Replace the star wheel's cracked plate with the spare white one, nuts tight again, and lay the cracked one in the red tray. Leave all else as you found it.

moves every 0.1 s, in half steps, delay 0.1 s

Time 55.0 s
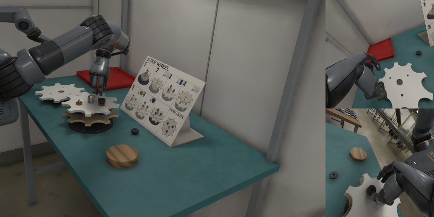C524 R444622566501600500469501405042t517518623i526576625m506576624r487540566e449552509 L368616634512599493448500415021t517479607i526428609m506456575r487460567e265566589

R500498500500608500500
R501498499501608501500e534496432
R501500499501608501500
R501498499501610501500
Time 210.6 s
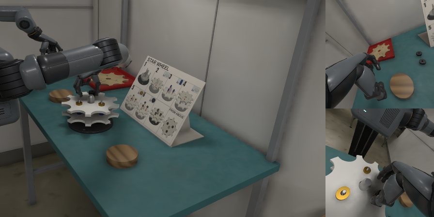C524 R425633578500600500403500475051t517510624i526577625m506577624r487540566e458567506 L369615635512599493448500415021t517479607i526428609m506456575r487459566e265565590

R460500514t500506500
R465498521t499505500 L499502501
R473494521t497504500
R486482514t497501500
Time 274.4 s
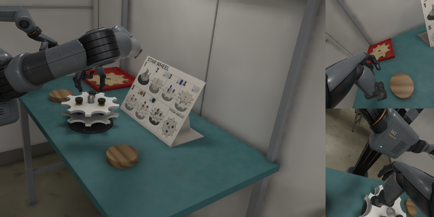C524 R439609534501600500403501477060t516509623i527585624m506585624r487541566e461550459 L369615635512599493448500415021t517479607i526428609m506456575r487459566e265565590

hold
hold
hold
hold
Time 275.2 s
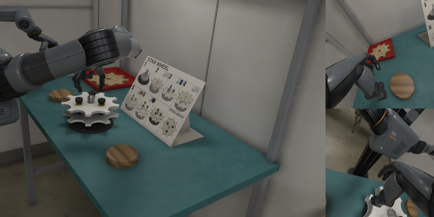C524 R439608533500600500403500477060t516509623i527585624m506585624r487540567e461550458 L369615636512599493448500415021t517479607i526428609m506456575r487459566e265565590

hold
hold
hold
hold
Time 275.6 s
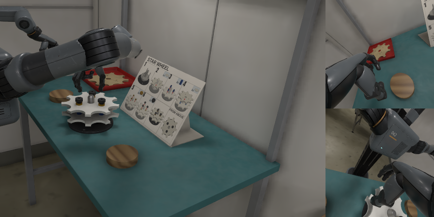C524 R439608533500600500403500477060t516509623i527585624m506585624r487540567e461550458 L369615636512599493448500415021t517479607i526428609m506456575r487459566e265565590

done
